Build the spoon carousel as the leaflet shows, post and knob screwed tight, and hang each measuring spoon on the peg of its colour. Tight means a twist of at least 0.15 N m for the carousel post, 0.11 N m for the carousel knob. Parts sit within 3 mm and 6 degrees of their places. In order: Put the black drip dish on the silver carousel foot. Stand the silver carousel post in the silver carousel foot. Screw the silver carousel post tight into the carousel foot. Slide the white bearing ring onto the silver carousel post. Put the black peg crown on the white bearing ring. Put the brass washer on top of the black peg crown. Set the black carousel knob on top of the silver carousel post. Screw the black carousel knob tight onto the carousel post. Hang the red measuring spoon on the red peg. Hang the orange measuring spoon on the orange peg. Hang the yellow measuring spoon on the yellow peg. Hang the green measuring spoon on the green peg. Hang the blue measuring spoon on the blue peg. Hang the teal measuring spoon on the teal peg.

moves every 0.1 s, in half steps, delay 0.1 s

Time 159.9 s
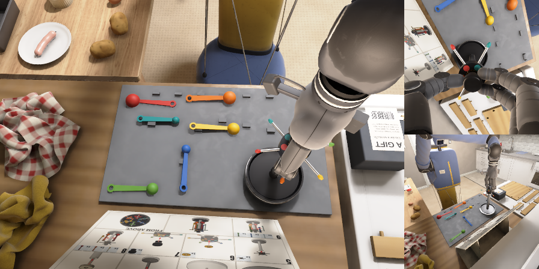C567 R537615292500600500553500585021t500476658i515519659m485521660e479520389

Rt500498500i500502500m500502500
R502498502500502500500t500497499i500504499m500503499
Rt500496500i500504500m500504500
Rt500489501i500514500m500512500
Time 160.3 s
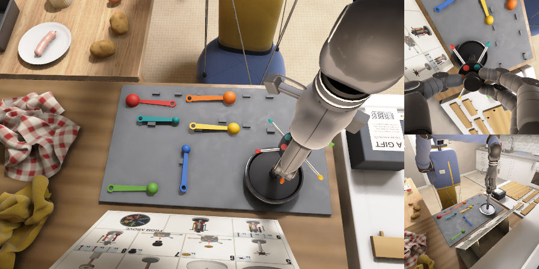C567 R538615292500600500554500584026t500474658i515522660m485523660e479520389

R502494502t500487509i500521514m500519514
R502470502500498500500t500477518i500524518m500524518e521486510
R501446506498498500500t500477516i500526515m500527515e520474520
R490432517491504493500t500480509i500517506m500518506e461468527
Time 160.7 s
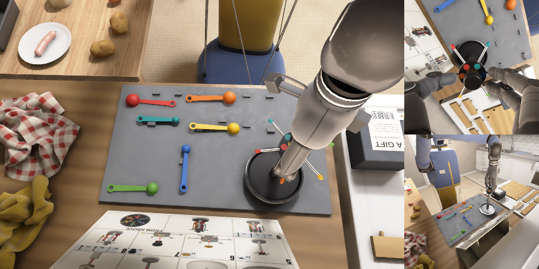C567 R537612292500600500554500584062t500458667i515543672m485542672e480518390

R475432527485512488500e399472530
R463454532482516484500i500504500e368486527
R464488534482518484500e360506522
R466504534480518486500
